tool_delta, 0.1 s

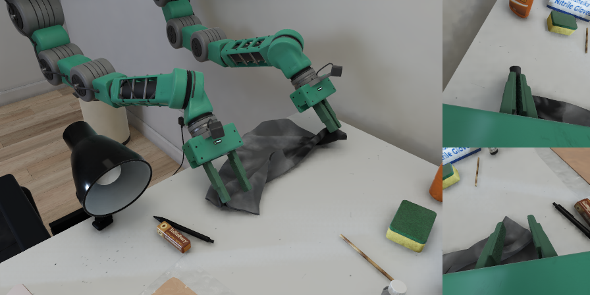R 34 509 541, 44 67 -60, -80 0 -60, 44. L 289 498 758, 52 67 -53, -71 0 -70, 5. Base. Camera 1290, 0 58 81, 100 0 0

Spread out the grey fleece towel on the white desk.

R522501471501496499500 L502500499500500500502 B500500500
